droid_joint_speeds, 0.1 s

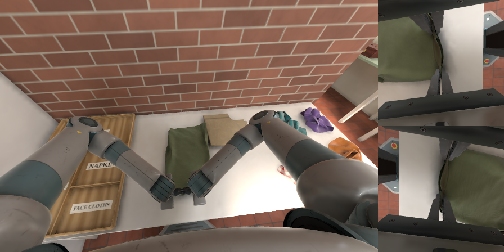R joints 63 18 -122 130 35 -85 35, 311 -63 818, 16 1 -99, 99 0 16, 9. L joints 67 15 -128 130 36 -81 40, 311 65 817, 16 0 -99, -99 0 -16, 6. Torso joints 848. Base. Head -7 51. Camera 129 -9 1568, 63 -7 -77, -11 -99 0

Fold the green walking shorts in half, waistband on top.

[-0.01, -0.04, -0.01, -0.04, -0.05, -0.05, 0.01, 0.93, 0.01, 0.00, 0.02, -0.02, 0.02, 0.02, -0.03, 0.96, 0.000, 0.000, 0.000, 0.00, 0.00, 0.00]
